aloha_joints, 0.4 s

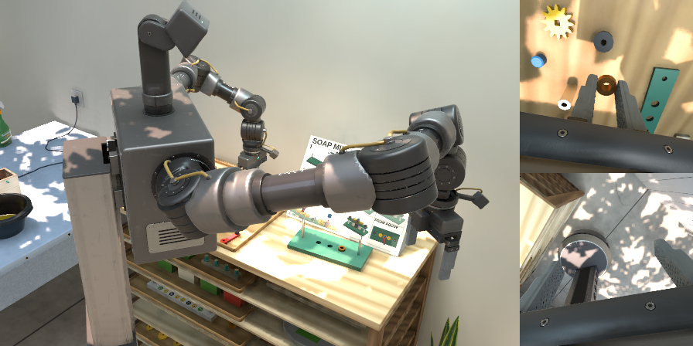R joints 121 42 -115 97 -84 22 141, 533 -353 373, 0 0 -100, 0 -100 0, 110. L joints 84 68 -112 98 -63 -7 64, 420 512 98, 0 0 -100, -82 -58 0, 23. Torso joints 898. Base. Camera -66 -1075 1029, 27 84 -47, 95 -30 2
[1.458, 1.194, -1.951, 1.718, -1.096, -0.113, 1.120, 0.21, 2.106, 0.728, -2.009, 1.688, -1.462, 0.381, 2.465, 1.00, 0.898, 0.000, 0.000, 0.000]

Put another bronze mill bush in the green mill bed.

[1.443, 0.955, -1.881, 1.678, -1.166, -0.116, 1.362, 0.12, 2.106, 0.728, -2.009, 1.687, -1.461, 0.382, 2.463, 1.00, 0.898, 0.000, 0.000, 0.000]
